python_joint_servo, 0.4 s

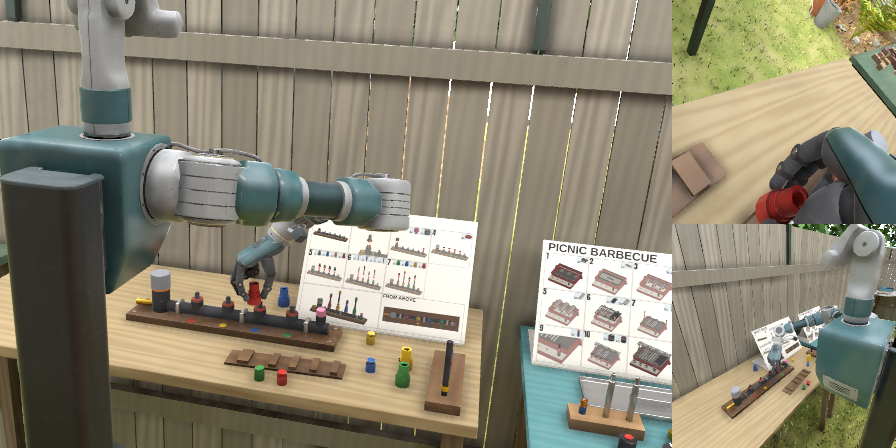R joints 77 47 -97 93 118 -63 -81, 465 -101 123, 0 0 -100, -41 91 0, 24, tips 15 26 124, 24 65 125, 6 66 126, -10 43 56, -22 42 51. Torso joints 823. Base. Camera -869 -568 745, 93 20 -30, 22 -97 5
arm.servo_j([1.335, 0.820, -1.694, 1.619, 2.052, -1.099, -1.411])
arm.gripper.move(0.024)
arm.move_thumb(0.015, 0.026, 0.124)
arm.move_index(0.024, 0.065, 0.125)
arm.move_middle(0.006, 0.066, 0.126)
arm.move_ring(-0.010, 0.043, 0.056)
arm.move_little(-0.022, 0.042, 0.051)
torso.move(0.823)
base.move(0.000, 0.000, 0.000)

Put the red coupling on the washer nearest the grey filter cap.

arm.servo_j([1.357, 0.541, -1.682, 1.403, 2.090, -1.223, -1.527])
arm.gripper.move(0.009)
arm.move_thumb(0.016, 0.037, 0.122)
arm.move_index(0.023, 0.061, 0.124)
arm.move_middle(0.006, 0.060, 0.123)
arm.move_ring(-0.011, 0.044, 0.055)
arm.move_little(-0.021, 0.041, 0.051)
torso.move(0.822)
